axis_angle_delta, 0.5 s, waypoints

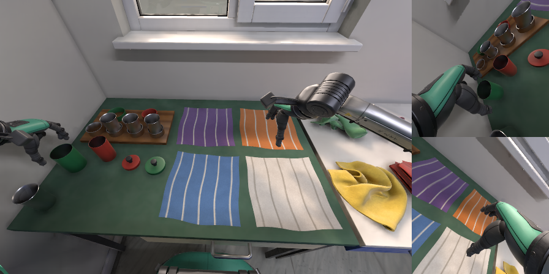R 495 -199 943, 0 0 -100, 100 0 0, 96, tips 15 -12 123, 21 106 124, 4 106 125, -13 107 122, -28 104 102. L 406 481 924, 2 15 -99, -100 0 -2, 80, tips 15 1 124, 24 -94 125, 6 -95 126, -10 -40 66, -22 -39 59. Base. Camera 129 4 1310, 66 3 -75, 4 -100 0

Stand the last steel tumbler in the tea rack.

right position: 0.0 0.0 0.0
left position: -11.7 3.9 -1.9; rotation: 0.99 0.14 0.06 5.1; gripper: 8.1; thumb: 0.0 0.0 0.0; index: 0.0 0.0 0.0; middle: 0.0 0.0 0.0; ring: 0.0 0.0 0.0; little: 0.0 0.1 -0.1
base: 0.0 0.0 0.0
